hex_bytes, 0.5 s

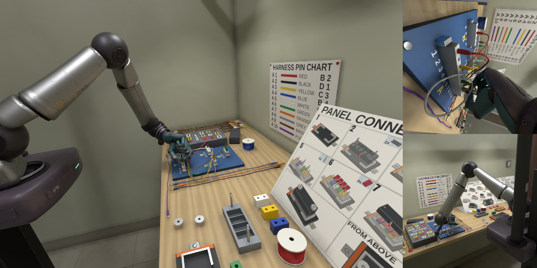R -115 349 654, 15 56 -82, 98 0 18, 0, tips 16 38 106, 19 54 110, 6 45 63, -10 43 56, -22 42 51. Base. Camera 405, -4 35 94, 99 12 0

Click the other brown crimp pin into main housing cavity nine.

8147F6828800800800FFF7FA80C8027FC7EF7F5800800800800800800800800800800800800
